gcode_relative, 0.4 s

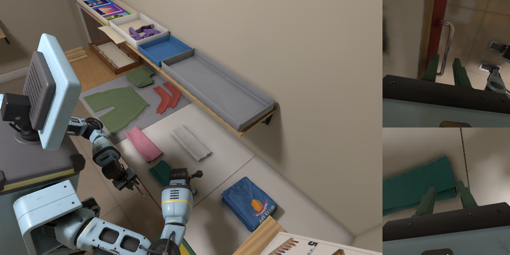R 504 -324 834, 21 0 -98, 0 -100 0, 46. L 340 -79 725, 31 -14 -94, -95 0 -31, 30. Base. Camera 201 -669 1831, 44 49 -75, 77 -64 3

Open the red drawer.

T2 G91 G1 X2.0 Y-0.6 Z-8.1
